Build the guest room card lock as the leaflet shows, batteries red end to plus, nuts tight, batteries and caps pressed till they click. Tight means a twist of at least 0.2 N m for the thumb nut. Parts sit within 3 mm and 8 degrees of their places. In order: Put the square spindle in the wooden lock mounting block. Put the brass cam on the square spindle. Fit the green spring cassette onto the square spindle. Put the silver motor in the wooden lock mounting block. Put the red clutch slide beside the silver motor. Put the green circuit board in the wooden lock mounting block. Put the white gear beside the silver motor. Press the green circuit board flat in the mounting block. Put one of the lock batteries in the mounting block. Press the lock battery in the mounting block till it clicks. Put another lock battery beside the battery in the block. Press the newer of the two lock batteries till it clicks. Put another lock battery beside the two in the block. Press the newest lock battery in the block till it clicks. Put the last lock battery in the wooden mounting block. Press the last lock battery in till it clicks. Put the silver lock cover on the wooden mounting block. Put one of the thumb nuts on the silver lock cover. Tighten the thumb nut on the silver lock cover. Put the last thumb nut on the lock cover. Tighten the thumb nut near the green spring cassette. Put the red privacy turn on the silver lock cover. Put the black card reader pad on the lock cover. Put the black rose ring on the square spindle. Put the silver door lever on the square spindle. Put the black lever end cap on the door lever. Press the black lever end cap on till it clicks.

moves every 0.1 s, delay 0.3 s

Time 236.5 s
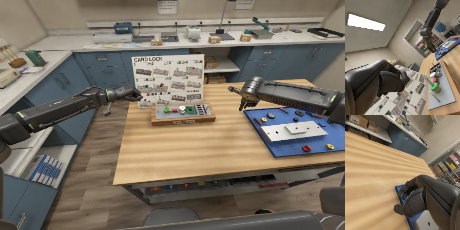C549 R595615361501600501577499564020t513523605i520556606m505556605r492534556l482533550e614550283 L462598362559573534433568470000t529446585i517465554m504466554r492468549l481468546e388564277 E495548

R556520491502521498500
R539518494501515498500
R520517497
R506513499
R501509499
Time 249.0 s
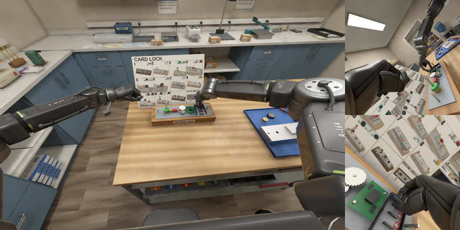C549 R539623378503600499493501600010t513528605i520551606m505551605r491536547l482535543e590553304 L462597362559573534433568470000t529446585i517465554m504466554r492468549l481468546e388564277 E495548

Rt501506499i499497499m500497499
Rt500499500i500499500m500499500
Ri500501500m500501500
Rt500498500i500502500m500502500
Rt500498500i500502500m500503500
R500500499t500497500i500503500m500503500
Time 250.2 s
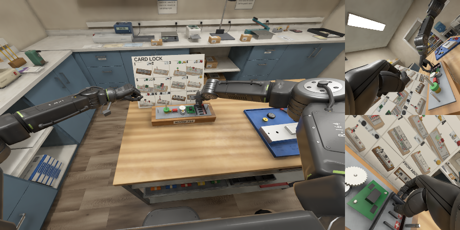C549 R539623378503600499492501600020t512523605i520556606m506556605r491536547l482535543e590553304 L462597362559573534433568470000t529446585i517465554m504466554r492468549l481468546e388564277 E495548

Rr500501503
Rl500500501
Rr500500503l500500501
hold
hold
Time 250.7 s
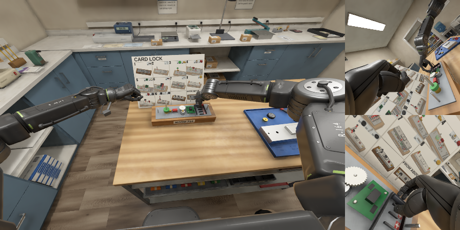C549 R539623378503600499493501600020t512523605i520555606m506555605r492534552l482533548e590553304 L462597362559573534433568470000t529446585i517465554m504466554r492468549l481468546e388564277 E495548

R500497499
R501495499l501499501
R502493499501500501500
R503492499501499502500
R504491499501499503500
R504492499
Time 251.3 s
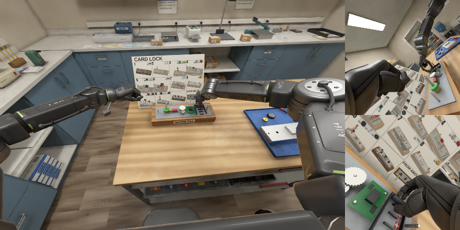C549 R539623378503600499493501600019t512523605i520555606m506555605r492534555l482533549e590553304 L462597362559573534433568470000t529446585i517465554m504466554r492468549l481468546e388564277 E495548

R504494499500499502500
hold
hold
hold
hold
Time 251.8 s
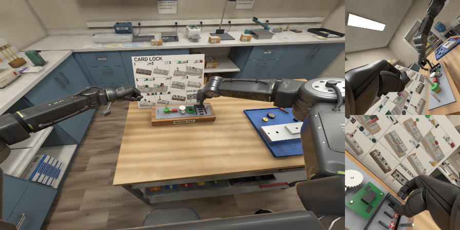C549 R540620378500600500491500600019t512523605i520555606m506555605r492534555l482533550e592552303 L462597362559573534433568470000t529446585i517465554m504466554r492468549l481468546e388564277 E495548

Rt501506500i500493500m500495500
hold
Rt500506500i500493500m500494500
Rt500506500i500493500m500494500
Rt500506500i500493500m500494500
Rt500506500m500494500
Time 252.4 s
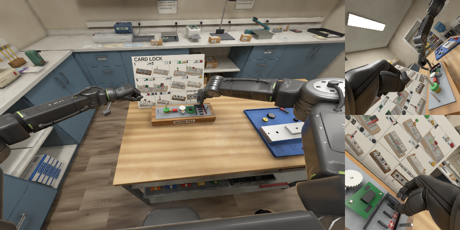C549 R540620378500600500491500600011t513527605i520550606m506552606r492534555l482533550e593552302 L462597362559573534433568470000t529446585i517465554m504466554r492468549l481468546e388564277 E495548

R500500499t500503499i499496499m500498499
Rt500507497i499496498m499496498r500500499l500500499
Rt501511496i498494498m499495498r500500497l500500498
R500501499t501511496m499495498l501500498
R500501498m500496498l501500498
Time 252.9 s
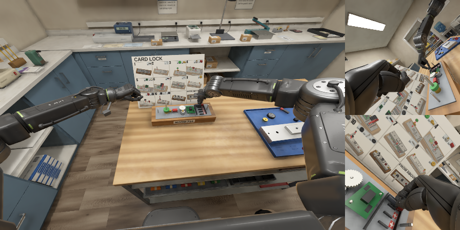C549 R540620378500600500491500600000t513534605i520543606m506544606r492534555l482533550e593552302 L462597362559573534433568470000t529446585i517465554m504466554r492468549l481468546e388564277 E495548

R500501498r500500498l501500498
R500501498i499495498r500500498l500500498
R500502499r500500498l500500498
R500502499r500500498l500500498
R500503499r500500498
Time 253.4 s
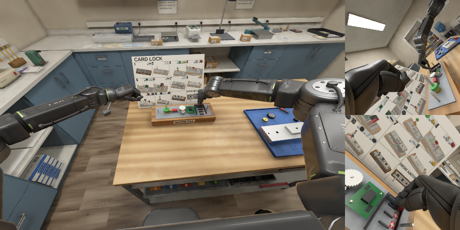C549 R540620378500600500491500600000t512536604i519541605m505542605r492534552l483533547e593552302 L462597362559573534433568470000t529446585i517465554m504466554r492468549l481468546e388564277 E495548

R500504498t501506498m500498499r500501498l500501499
R500504498
R500505498l500501500
R500505498t501507498r500501501
R500504498
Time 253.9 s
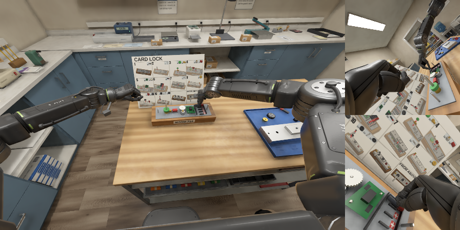C549 R540621378500600500491500600000t512536604i520541605m505542604r492534549l482533545e592552303 L462597362559573534433568470000t529446585i517465554m504466554r492468549l481468546e388564277 E495548

R500503498
Ri499495498
hold
hold
R500503498
R500504498
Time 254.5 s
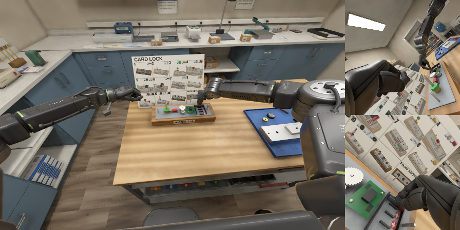C549 R540622378500600500491500600000t512536604i520541605m505542604r492535549l482534545e592553303 L462597362559573534433568470000t529446585i517465554m504466554r492468549l481468546e388564277 E495548

hold
hold
R500505498
R500506498
hold
hold
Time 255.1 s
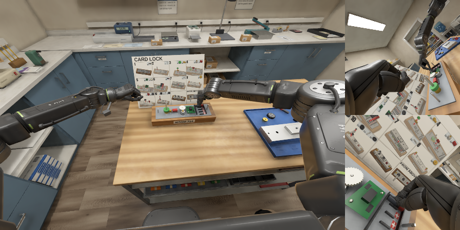C549 R540622378500600501491499600000t512536604i520541605m505542604r492535550l482534545e592553303 L462597362559573534433568470000t529446585i517465554m504466554r492468549l481468546e388564277 E495548

R500504498
R500500497
R499493498
R499485499
R502476498t501507497i498497499
R505471497t501508497i498496499m499497499r500500499e505485496
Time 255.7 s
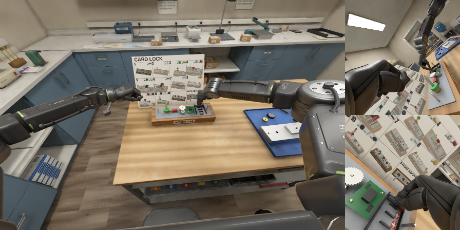C549 R540622378500600500491500600000t512536604i520541605m505542604r492535550l482534545e592553303 L462597362559573534433568470000t529446585i517465554m504466554r492468549l481468546e388564277 E495548

R507472496t501509496i498495498m499496498l500501499e506485495
R507477496r499501498
R505483497m500496498
R504488498l500500499
R503492498r500500499
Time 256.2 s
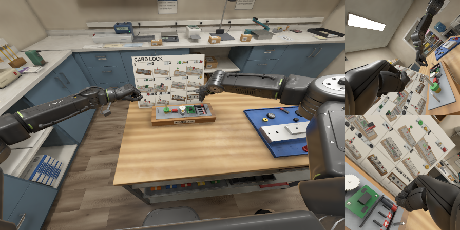C549 R541613378500600500491500600000t512537604i520540605m505542605r492535549l482535544e594549301 L462597362559573534433568470000t529446585i517465554m504466554r492468549l481468546e388564277 E495548

R502494499t502510497
hold
hold
Rt502509497i499497499
Rt502508497m500497499
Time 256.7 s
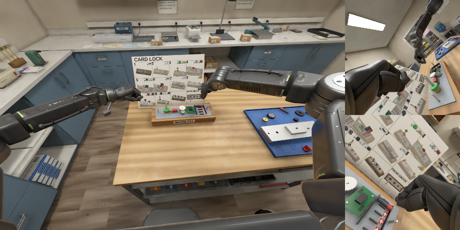C549 R543609377500600500491500600000t512536604i519540605m505542604r491536547l482535543e596547300 L462597362559573534433568470000t529446585i517465554m504466554r492468549l481468546e388564277 E495548

hold
Rr500500501l500500501
hold
hold
hold
Rl501500500
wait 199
L499499499
L498499499 B500498500
L497499498 B500497500
L496499498 B500496500
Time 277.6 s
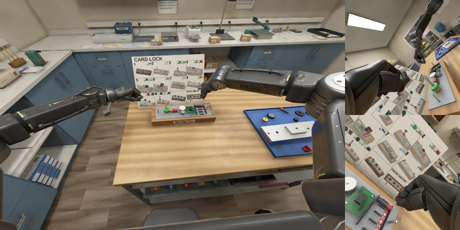C549 R543609377500600500491500600000t512537604i520541605m505542605r491536548l482535544e596547300 L462597362559573534433568470000t529446585i517465554m504466554r492468549l481468546e388564277 E495548

L495499498 B500495500
L493500498 B500493500
L491500498 B500492500
L491499498 B500491500
L489499498 B500490500
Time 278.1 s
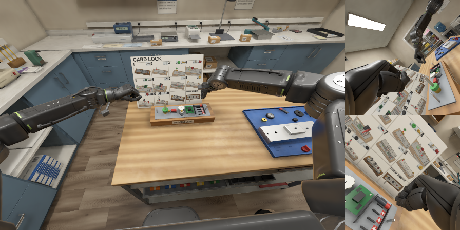C549 R543609377500600500491500600000t512537604i520541605m505542605r491536548l482535544e596547300 L460597362559573534433568470000t529446585i517465554m504466554r492468549l481468546e387564276 E495548

L488499498 B500489501
L486499498 B500488501
L485499497 B500487500
L484499498 B500487500
L483499497 B500486500
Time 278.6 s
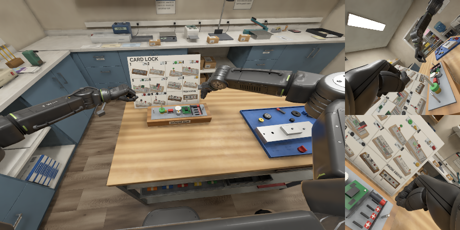C549 R543609377500600500491500600000t512537604i520541605m505542605r491536548l482535544e595547300 L456597361559573534433568470000t529446585i517465554m504466554r492468549l481468546e386564275 E495548

L482499497 B500485500
L481500497 B500484500
L481499497 B500484500
L480500497 B500483500
L480499497 B500483501
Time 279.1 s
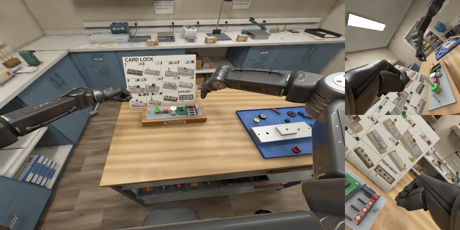C549 R543609377500600500491500600000t512537604i520541605m505542605r491536548l482535544e595547300 L449597361559573534433568470000t529446585i517465554m504466554r492468549l481468546e384563273 E495548

L479499497 B500482501
L479499497 B500482500
L478499497 B500482500
L479499497 B500482500
L478499497 B500482501
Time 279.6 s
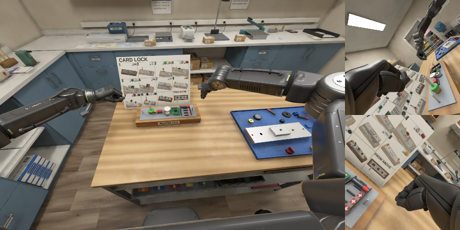C549 R543609377500600500491500600000t512537604i520541605m505542605r491536548l482535544e595547300 L440597360559573534433568470000t529446585i517465554m504466554r492468549l481468546e382563270 E495548

L478500497 B500482500
L478500497 B500482500
L479500497 B500482500
L479499498 B500483501
L480499497 B500484501
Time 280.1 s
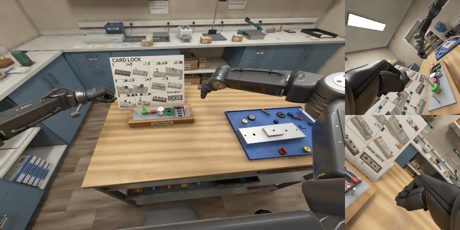C549 R543609377500600500491500600000t512537604i520541605m505542605r491536548l482535544e596547300 L432597359559573534433568470000t529446585i517465554m504466554r492468549l481468546e382563268 E495548

L480499497 B500484500
L481499497 B500484500
L482499498 B500485500
L483499498 B500486500
L484500498 B500486500
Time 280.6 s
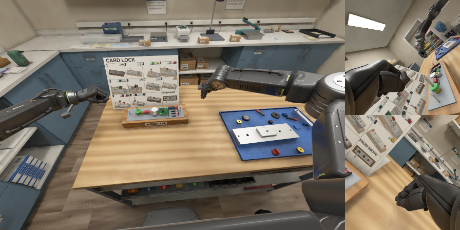C549 R543609377500600500491500600000t512537604i520541605m505542605r491536548l482535544e596547300 L423597359559573534433568470000t529446585i517465554m504466554r492468549l481468546e381563267 E495548

L485500497 B500487500
L486499497 B500488501
L487499497 B500489500
L487499498 B500490500
L490499498 B500492500
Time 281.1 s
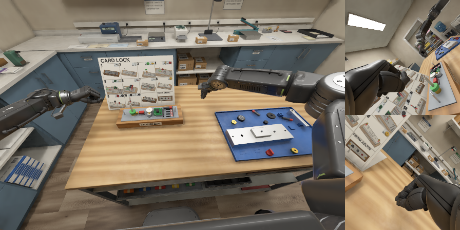C549 R543609377500600500491500600000t512537604i520541605m505542605r491536548l482535544e596547300 L416598358559573534433568470000t529446585i517465554m504466554r492468549l481468546e381564267 E495548

L491499498 B500493501
L492499498 B500493500
L493499498 B500494500
L496499498 B500496500
L497499499 B500498500
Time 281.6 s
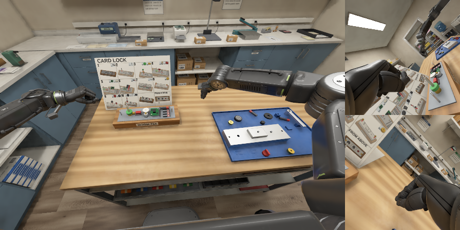C549 R543609377500600500491500600000t512537604i520541605m505542605r491536548l482535544e596547300 L411597358559573534433568470000t529446585i517465554m504466554r492468549l481468546e381564268 E495548

hold
hold
hold
L501499498
hold
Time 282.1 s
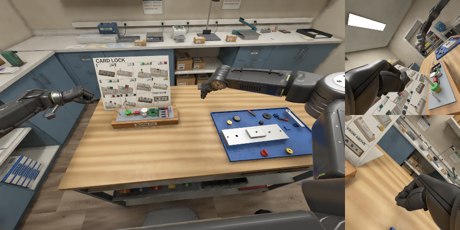C549 R543609377500600500491500600000t512537604i520541605m505542605r491536548l482535544e596547300 L409597358559573534433568470000t529446585i517465554m504466554r492468549l481468546e382564268 E495548

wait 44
R520500495500502500500
R538500492500504500500t501505498i500500499m500499499r500499501l500500501
R554500491500506500500t501496500i501508501m500506500l500500502
R559500493500507500500t500488500i500513500m500513500r500499504l500499503
R560501494500507500500t500486501i501514501m500513501l501498505e525502477
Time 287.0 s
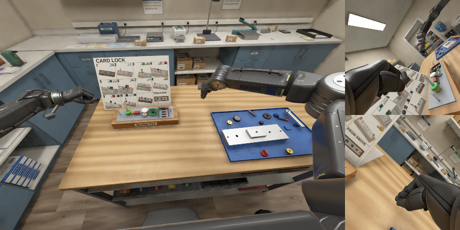C549 R544609377500600500491500600000t512537604i520541605m505542605r491536548l482535544e597547299 L409598358559573534433568470000t529446585i517465554m504466554r492468549l481468546e382564268 E495548

R560502494500507500500i500512500e523502477
R560502492500507500500i500506499m500504500r500500502e522502476
R560501489500507500500e522504474
R559501488500507500500r500500502l500500501e520504475
R558500488500507500500
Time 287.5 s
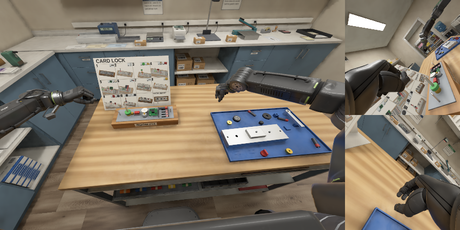C549 R566610375500600500500500600019t512524605i520554606m505556606r492535552l482533549e608548290 L409598358559573534433568470000t529446585i517465554m504466554r492468549l481468546e382564268 E495548

R557502489500508500500
R557502489500508500500r500499501
R558502489500507500500
R559501489500507499500
R559501488500507499500
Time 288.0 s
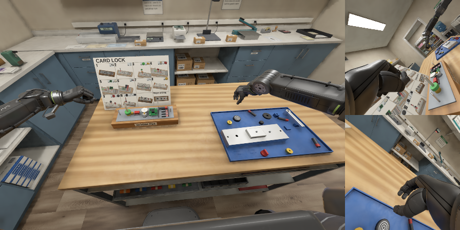C549 R590610371499600500510500600022t512522605i520556605m505557605r492535555l482533550e617550279 L409597358559573534433568470000t529446585i517465554m504466554r492468549l481468546e382564268 E495548

R558502488500507499500
R558502488500507500500
R558501489500507500500
R558500490500507500500e502500494
R558502490500507499500
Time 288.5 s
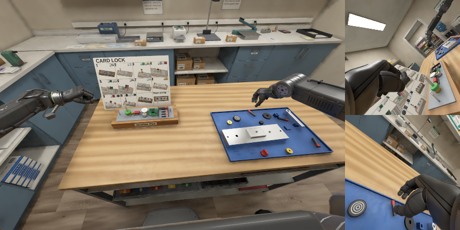C549 R613611367500600500520500598022t512522605i520556605m505557605r492534555l482533550e621552270 L409597358559573534433568470000t529446585i517465554m504466554r492468549l481468546e382564268 E495548

R555508491501507499500
R552515492502507499500
R549520493503506499500
R548521494503506498500
R548522493503506498500
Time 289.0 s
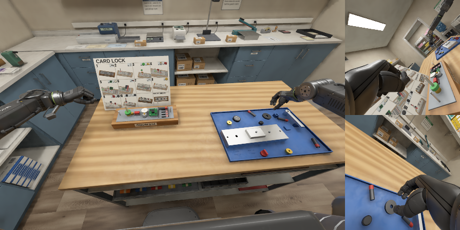C549 R637613363499600500529500596022t512522605i520556605m505557605r492534555l482533550e623554267 L409598358559573534433568470000t529446585i517465554m504466554r492468549l481468546e382564269 E495548

R546521493503506498500
R533520495
R518518497
R505515499
R500511499
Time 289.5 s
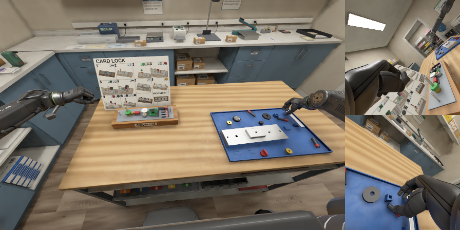C549 R657621360500600504537496593023t512522605i520556605m505557605r492534555l482533550e621558270 L409598358559573534433568470000t529446585i517465554m504466554r492468549l481468546e382564268 E495548

R499508499
R499507499
hold
hold
hold
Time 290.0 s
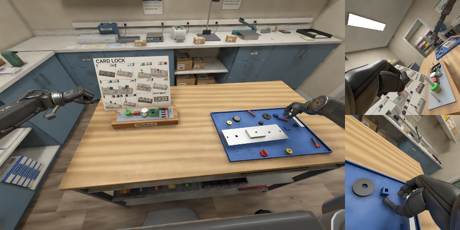C549 R661627360501600505539495592023t512522605i520556605m505557605r492534555l482533550e619562273 L409598358559573534433568470000t529446585i517465554m504466554r492468549l481468546e382564268 E495548

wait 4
R498499499
hold
hold
hold
R500501499
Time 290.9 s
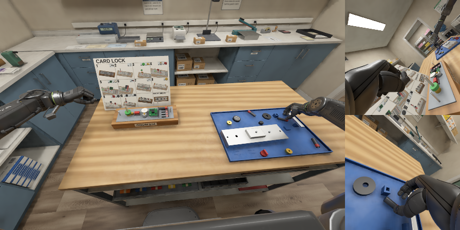C549 R661629360501600505539495592023t512522605i520556605m505557605r492534555l482533550e619563274 L409598358559573534433568470000t529446585i517465554m504466554r492468549l481468546e382564268 E495548

R500504499500501500500
R500506499
R499506499
R499506499
R498506499
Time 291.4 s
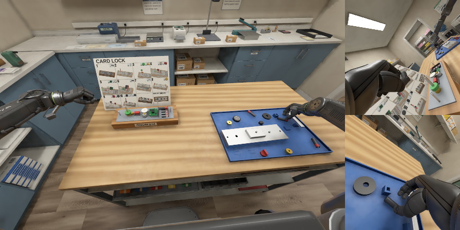C549 R661630360501600505539495592023t512522605i520556605m505557605r492534555l482533550e619563274 L409598358559573534433568470000t529446585i517465554m504466554r492468549l481468546e382564268 E495548

R498506498
R498506498
R499506498
R499505498
R500504499
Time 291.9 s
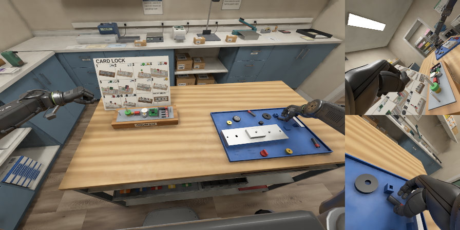C549 R661633360501600505539495592023t512522605i520556605m505557605r492534555l482533550e618564275 L409598358559573534433568470000t529446585i517465554m504466554r492468549l481468546e382564268 E495548

hold
R500501499
R499501498
R499501498
hold
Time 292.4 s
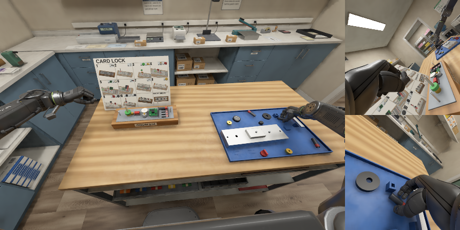C549 R661635360501600505539495592023t512522605i520556605m505557605r492534555l482533550e617566276 L409598358559573534433568470000t529446585i517465554m504466554r492468549l481468546e382564268 E495548

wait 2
Rt500505499i500498500m500497500
Rt500507499i500496500m500495500
Ri500496500m500495500
Rt500504500i500496500m500495500
Rt500499500i500496500m500497500
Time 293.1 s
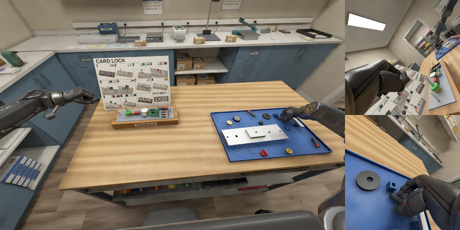C549 R661636360501600505540495592022t512522605i520556605m505557605r492534555l482533550e617566276 L409598358559573534433568470000t529446585i517465554m504466554r492468549l481468546e382564268 E495548

Ri500495500m500500499
Rt501504499i500499500m500498499
Rt501511497i499499499m500496498r500500498l500500498
Rt502513496i499498498m500495498
Rt501511497r500500497
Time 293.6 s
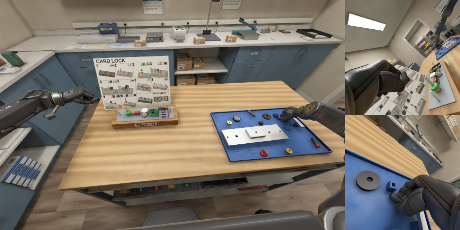C549 R661635360501600505540495592013t512526605i520551605m505551605r492534555l482533550e617566276 L409598358559573534433568470000t529446585i517465554m504466554r492468549l481468546e382564268 E495548

Ri499495498m499494498l501500498
Rt501509498i499495499r500500498
Rr500500498l501500498
hold
Rr500500498l500500498
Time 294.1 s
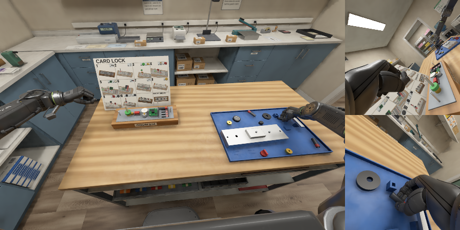C549 R661636360501600505540495592010t513529604i520552605m506551605r492534553l482533548e617566276 L409598358559573534433568470000t529446585i517465554m504466554r492468549l481468546e382564268 E495548

R499498499
R500496499t500509497r500500498l500500498
R500494499
R499493498
R499491498
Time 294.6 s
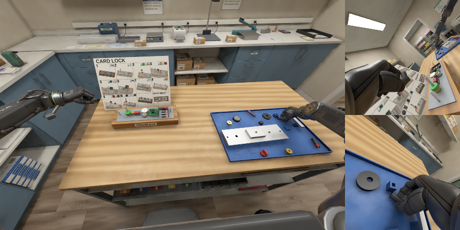C549 R661635360501600505540495592010t513528604i520551605m505551605r492533550l483533545e617566276 L409598358559573534433568470000t529446585i517465554m504466554r492468549l481468546e382564268 E495548

R499487498
R499484498e503488497
R499482498
R493479499
R485473500
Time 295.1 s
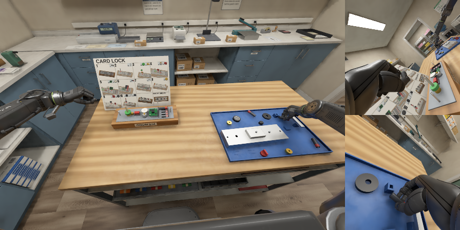C549 R661632360502600505540495592010t512528604i519551605m505551605r492533549l482533544e618564275 L409598358559573534433568470000t529446585i517465554m504466554r492468549l481468546e382564268 E495548

R476468501
R471464501
R462469501501499500500
R450479501501498500500
R439489502502496500500
